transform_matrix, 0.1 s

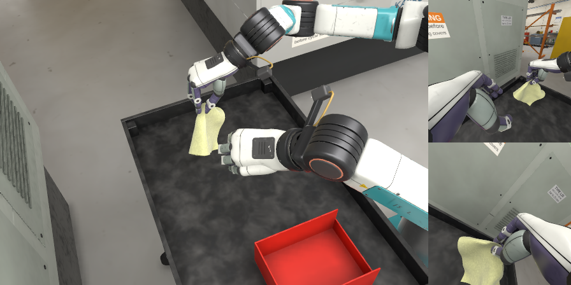R 677 -226 1060, 24 -2 -97, 95 -18 24, 0, tips 17 38 123, 22 55 121, 2 51 124, -13 48 120, -28 50 106. L 649 -18 1127, -18 -57 -80, -91 41 -8, 50, tips 15 -15 122, 21 -80 123, 4 -80 123, -13 -80 120, -28 -82 106. Camera 853 438 1698, -19 -64 -74, -93 36 -8
right matrix: 0.176 0.954 0.241 0.677 0.984 -0.177 -0.017 -0.226 0.026 0.240 -0.970 1.060; gripper: 0.000; thumb: 0.017 0.038 0.123; index: 0.022 0.055 0.121; middle: 0.002 0.051 0.124; ring: -0.013 0.048 0.120; little: -0.028 0.050 0.106
left matrix: -0.374 -0.909 -0.183 0.649 -0.716 0.408 -0.566 -0.018 0.590 -0.080 -0.804 1.127; gripper: 0.050; thumb: 0.015 -0.015 0.122; index: 0.021 -0.080 0.123; middle: 0.004 -0.080 0.123; ring: -0.013 -0.080 0.120; little: -0.028 -0.082 0.106

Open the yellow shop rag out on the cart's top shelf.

right matrix: 0.090 0.971 0.221 0.676 0.995 -0.098 0.027 -0.230 0.048 0.218 -0.975 1.068; thumb: 0.018 0.063 0.111; index: 0.020 0.044 0.117; middle: 0.005 0.041 0.119
left matrix: -0.267 -0.947 -0.179 0.655 -0.611 0.310 -0.728 -0.041 0.745 -0.085 -0.662 1.106; ring: -0.013 -0.081 0.120; little: -0.028 -0.082 0.107
